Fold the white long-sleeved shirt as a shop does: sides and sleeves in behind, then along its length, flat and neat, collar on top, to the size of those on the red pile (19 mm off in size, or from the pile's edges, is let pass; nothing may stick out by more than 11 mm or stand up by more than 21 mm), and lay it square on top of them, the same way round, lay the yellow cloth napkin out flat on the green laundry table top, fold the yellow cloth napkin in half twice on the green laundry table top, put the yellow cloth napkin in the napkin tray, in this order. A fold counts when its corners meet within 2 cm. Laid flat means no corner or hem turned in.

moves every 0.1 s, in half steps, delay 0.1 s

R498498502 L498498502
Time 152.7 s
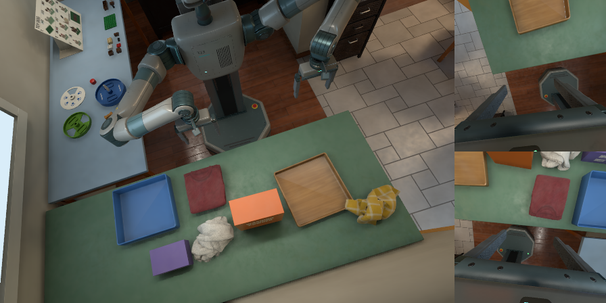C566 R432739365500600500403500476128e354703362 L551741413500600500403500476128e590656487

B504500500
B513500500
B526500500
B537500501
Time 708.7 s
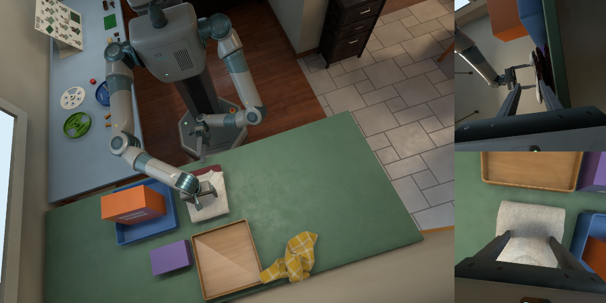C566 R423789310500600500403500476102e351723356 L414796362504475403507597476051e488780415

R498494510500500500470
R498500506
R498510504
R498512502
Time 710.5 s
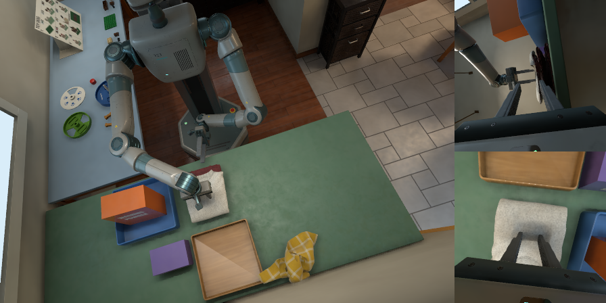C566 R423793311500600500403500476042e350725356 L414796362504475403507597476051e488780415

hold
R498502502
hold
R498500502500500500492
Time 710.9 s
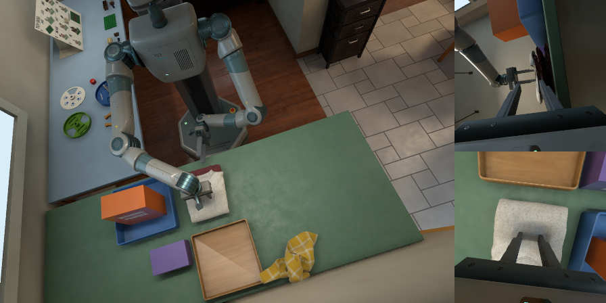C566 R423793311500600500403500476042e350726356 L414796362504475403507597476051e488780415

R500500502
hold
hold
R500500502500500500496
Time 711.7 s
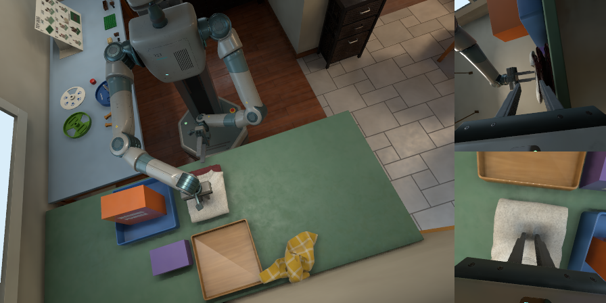C566 R423794310500600500403500476025e350726356 L414796362504475403507597476051e488780415

R498500502
R498500504500500500495
hold
R500498502500500500494
R500500502
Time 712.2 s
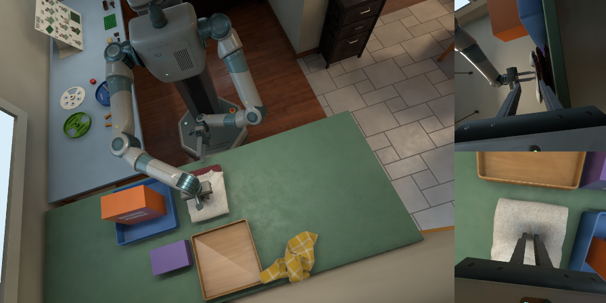C566 R423794311500600500403500476014e350726356 L414796362504475403507597476051e488780415

R500500502500500500496
hold
hold
R500500502
R500500502500500500497
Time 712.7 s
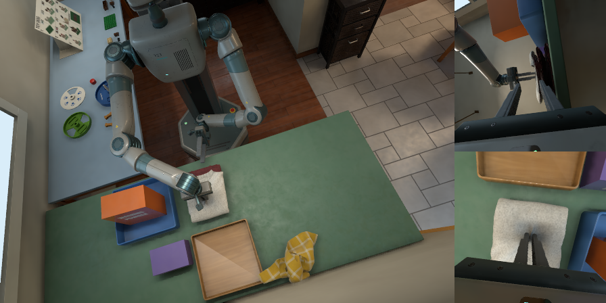C566 R423794311500600500403500476010e350726356 L414796362504475403507597476051e488780415

hold
R500498502500500500504
hold
R500500502500500500495
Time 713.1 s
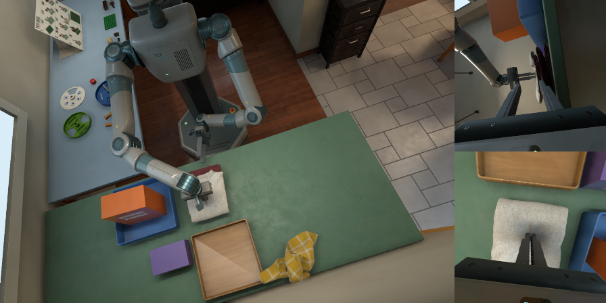C566 R423795311500600500403500476005e351726356 L414796362504475403507597476051e488780415

hold
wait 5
R498500504
hold
hold
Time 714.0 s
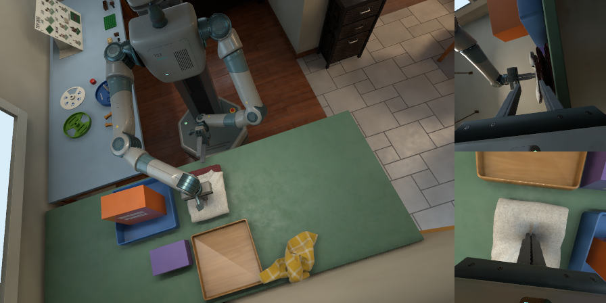C566 R423795311500600500403500476002e351727356 L414796362504475403507597476051e488780415

R500500502
hold
hold
hold
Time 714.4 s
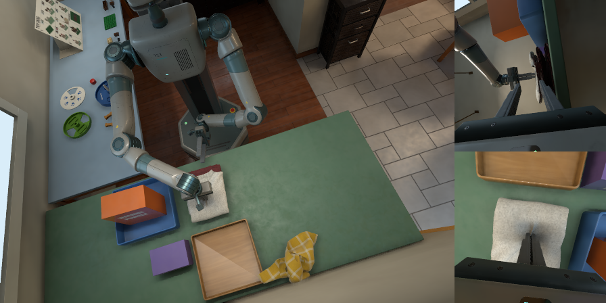C566 R423795311500600500403500476002e351727356 L414796362504475403507597476051e488780415

hold
hold
hold
R500500502
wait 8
R498500502
hold
hold
hold
R500496502
R498494502
R500488502
R500482502
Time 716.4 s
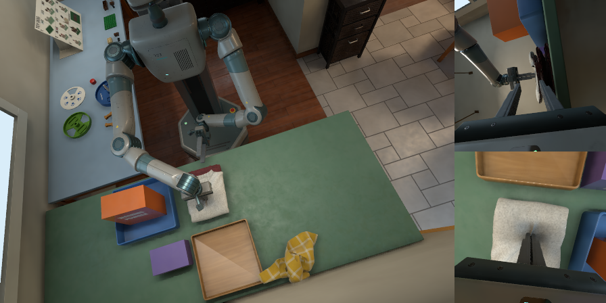C566 R423795311500600500403500476002e351727356 L414796362504475403507597476051e488780415

R500476502
R500474500
R500472498
R500472496
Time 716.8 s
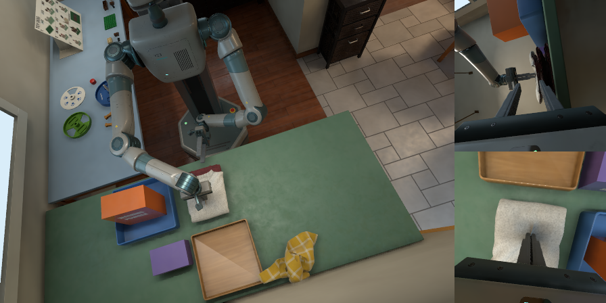C566 R423791310500600500403500476002e351725356 L414796362504475403507597476051e488780415

R502476494
R502482490
R505490486
R505494482498500500500
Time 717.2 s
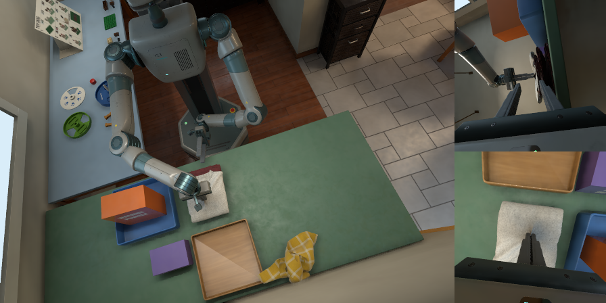C566 R423788309500600500403500476002e352723356 L414796362504475403507597476051e488780415

R503496484
R503496486
hold
R500498498
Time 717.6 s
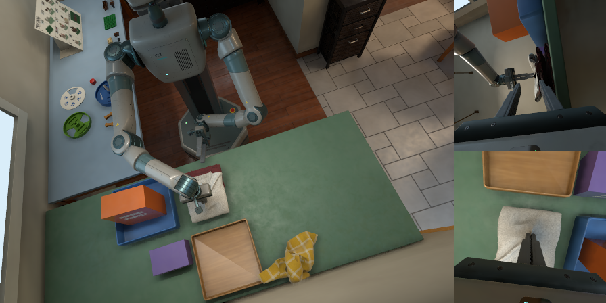C566 R424787306500600500403500476002e355722356 L414796362504475403507597476051e488780415

hold
hold
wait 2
R498498506
R496498512
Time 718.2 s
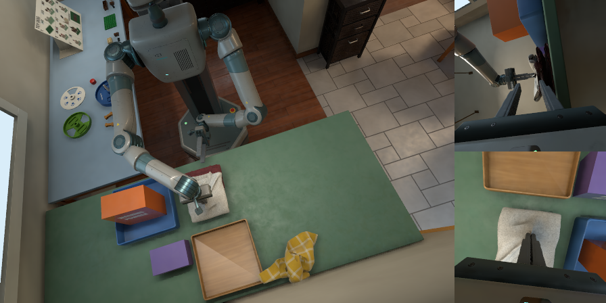C566 R424787305500600500403500476002e355722356 L414796362504475403507597476051e488780415

R495498518
R493498524
R495502526502500498500
R495506524
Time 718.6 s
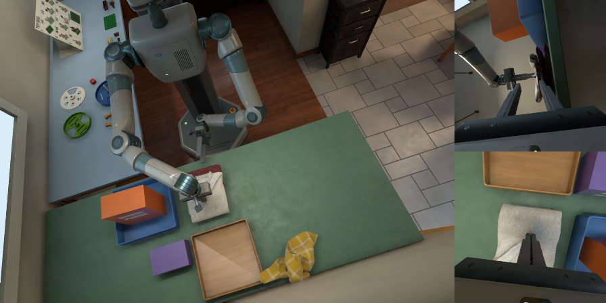C566 R423787308500600499403500476002e353723356 L414796362504475403507597476051e488780415

R497514518
R500518512
R498522508
R498522506
